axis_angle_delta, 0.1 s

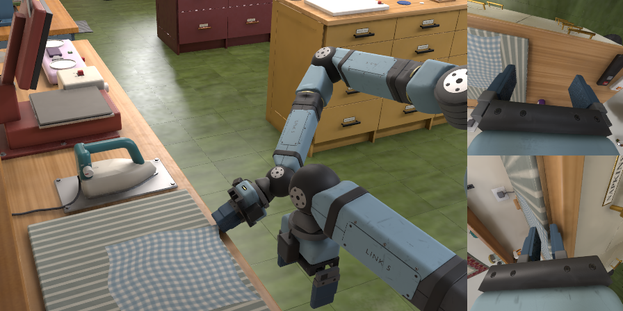R 559 -460 887, 91 0 -42, -42 0 -91, 20. L 586 -65 1056, 0 0 -100, 0 100 0, 94. Camera 988 483 1674, -38 -78 -50, -91 42 2

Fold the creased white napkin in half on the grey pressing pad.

right position: 0.8 0.0 0.0; rotation: -0.52 0.86 -0.03 0.1
left position: 0.0 0.0 0.0
